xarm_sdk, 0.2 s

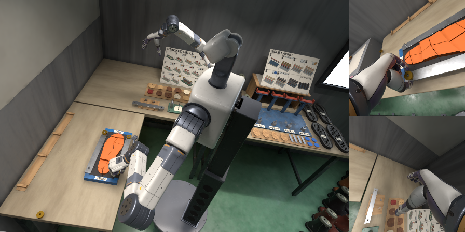R 538 -317 432, 0 0 -100, 100 0 0, 96, tips 15 -12 123, 21 106 124, 4 106 125, -13 107 122, -28 104 102. L 349 295 54, 0 0 -100, -83 -56 0, 20, tips 11 -23 125, 19 -70 126, 7 -45 70, -10 -42 62, -22 -41 56. Camera -39 786 1066, 22 -70 -68, -89 -43 16
right.set_servo_cartesian([538.0, -317.2, 432.0, -180.0, 0.0, 90.0])
right.set_gripper_position(850)
right.move_thumb(15.0, -12.0, 123.1)
right.move_index(21.1, 105.6, 124.2)
right.move_middle(4.0, 106.2, 125.3)
right.move_ring(-12.5, 106.7, 121.6)
right.move_little(-28.1, 104.4, 102.2)
left.set_servo_cartesian([349.2, 294.6, 54.0, 179.9, 0.1, -56.0])
left.set_gripper_position(177)
left.move_thumb(10.8, -22.6, 124.6)
left.move_index(18.6, -70.0, 125.8)
left.move_middle(6.8, -45.1, 69.5)
left.move_ring(-10.0, -42.2, 61.8)
left.move_little(-21.9, -40.6, 56.3)

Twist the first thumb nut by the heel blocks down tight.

right.set_servo_cartesian([538.1, -317.0, 432.0, -180.0, 0.0, 90.0])
left.set_servo_cartesian([349.4, 294.6, 54.0, 179.8, 0.1, -56.0])
left.set_gripper_position(81)
left.move_thumb(14.8, -31.5, 123.0)
left.move_index(15.9, -60.7, 124.3)
left.move_middle(6.8, -45.2, 68.9)
left.move_ring(-10.0, -42.2, 61.3)
left.move_little(-21.5, -40.6, 55.5)
